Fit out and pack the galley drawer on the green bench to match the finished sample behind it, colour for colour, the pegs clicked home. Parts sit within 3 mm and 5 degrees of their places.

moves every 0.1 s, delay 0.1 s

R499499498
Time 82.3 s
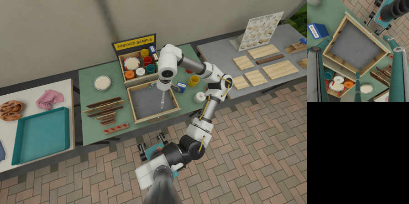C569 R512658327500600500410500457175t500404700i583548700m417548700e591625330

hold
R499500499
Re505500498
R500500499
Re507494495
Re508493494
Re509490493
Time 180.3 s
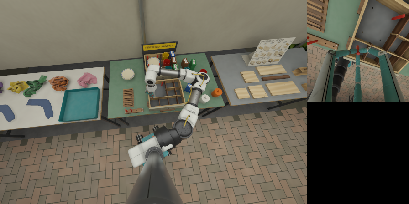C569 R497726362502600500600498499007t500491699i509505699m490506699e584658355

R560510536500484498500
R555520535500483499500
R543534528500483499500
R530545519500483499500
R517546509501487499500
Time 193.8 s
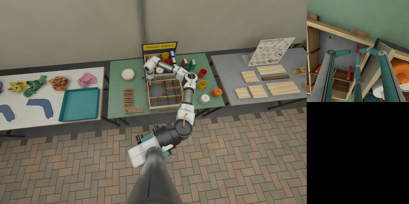C569 R491750408503600501509499600007t500490698i509506699m492506698e566666362

R500498498
R500499498
R500502498
hold
hold
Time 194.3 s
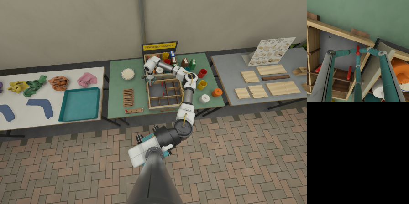C569 R492750407503600501509499600007t500490698i509506699m492506698e566666362

Rt501509497i486492494m514492494
R499500498t500503499i495497498m505497498
R499499499t500499500i501500500m499500500
R499496499t500499500i501501500m499501500
R499484498500501500500t500498500i501501500m499501500
R496471494t500500499m501500500
R486464483500504501500t500497500i502501500m498501500
R475466469500505500500t500494501i506503500m494502500
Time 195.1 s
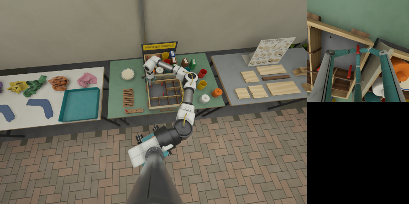C569 R491747406503600500510499600012t500488698i511507699m490508699e566665361

R465476458500506500500t500494501
R460485451500506500500t500496501
R457492448500506500500
R456495447499506500500t500499500i501500500
R454496446499506501500t500499500m499500501
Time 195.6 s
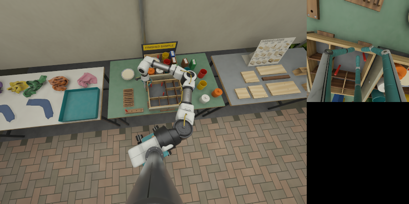C569 R479738392502600501517499598025t500481700i516510699m484510699e561662363

R453497446499507501500
R455498446500507501500
R456498446500506500500e463501504
R457499445500506500500
R457498445500506501500
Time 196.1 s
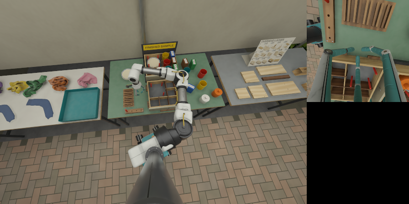C569 R460737371501600500526499597027t500480699i517510699m483510700e547664365

R457498445500506501500
R456497447500506501500
R455497447500506501500
R454498447500506501500
R457502448500506501500
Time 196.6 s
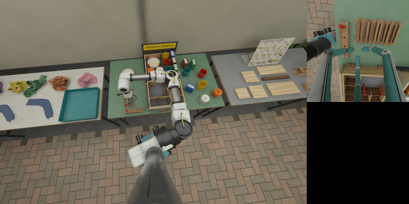C569 R443736350501600500534499594027t500480699i517510699m483510700e529665366

R462508452500506501500
R472515464500505501500
R482518477500504501500
R491514489500503500500
R496508495
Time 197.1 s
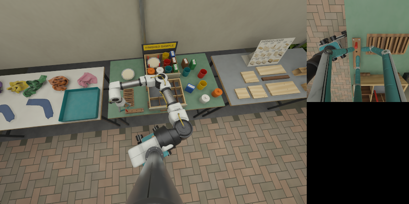C569 R429740334500600500541500591027t500480699i517510699m483510700e513668362

hold
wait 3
R500499499
hold
R501499499
hold
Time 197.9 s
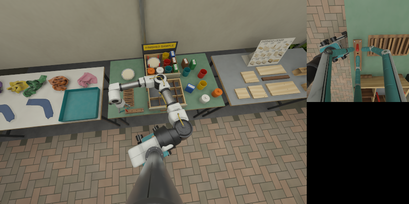C569 R428743333500600500543500590027t500480699i517510699m483510700e511669362

hold
hold
hold
R499506498
R499512497
R499517496
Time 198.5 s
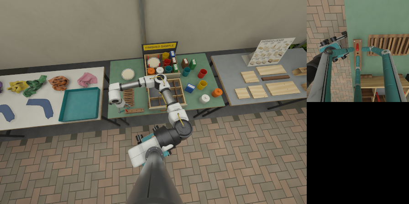C569 R428743333500600500543500590027t500480699i517510699m483510700e512670362

R499516496t500503500i498499500m503498499
R499513497t500508500i494496500m505497499
R500508498t500510500i491495501
R500504499t500505500i497498500m504498500
Rt500503500i496498500m503498500
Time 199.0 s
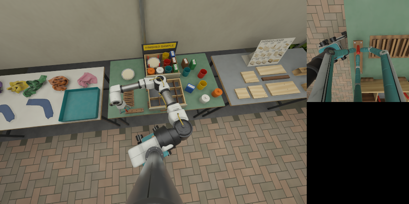C569 R428749332500600500543500590012t500489700i510506700m487507699e511673361

Ri499499500m504498501
Rt500503499i496498499m503499499
Rt500508497i490494496m510495496
Rt500513494i483490492m516491492
R500495498t500514494i482490491m517490492
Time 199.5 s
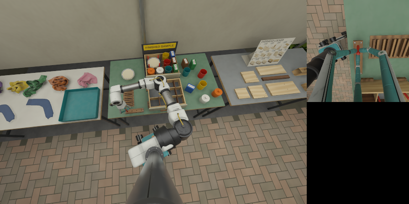C569 R428749332500600500543500590008t500491699i509505699m490506699e511673361

R500489498t500513495i481490491m517490492
R499482498
R499478499i482490492
R499473499
R499470499
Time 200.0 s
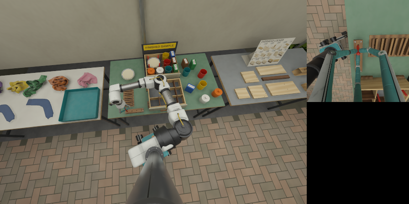C569 R428744332500600500543500590007t500492698i509505699m490506699e511671361

R499476498
hold
hold
hold
hold
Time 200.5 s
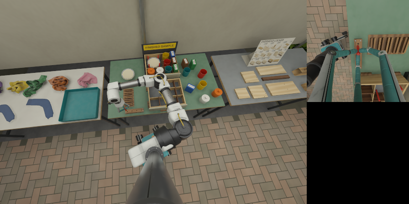C569 R428737332500600500543500590007t500492698i509505699m490506699e511667362

R502487501
R507475505
R521467515
R536469525
R549477532
R556486536
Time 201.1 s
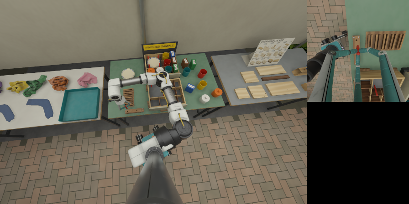C569 R434729336500600500543500590007t500492698i509505699m490506699e517663364

R559493536501500499500
R559497537t500512496i481491492m518489492
R559499537
R559499538
R559499538
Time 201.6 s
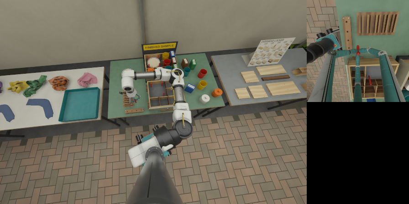C569 R456726351500600501543499590007t500492698i509505699m490505699e543660367

R559499538501500498500
R560500538
R560502538
R558509537
R552519534501500499500
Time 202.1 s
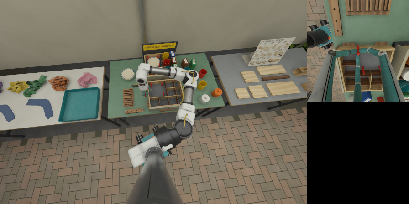C569 R480726366501600502543498590007t500492698i509505699m490505699e568660362

R537535524t500512496m519491492
R520546513
R507547504
R500538499e503512497
R498523498e500505499
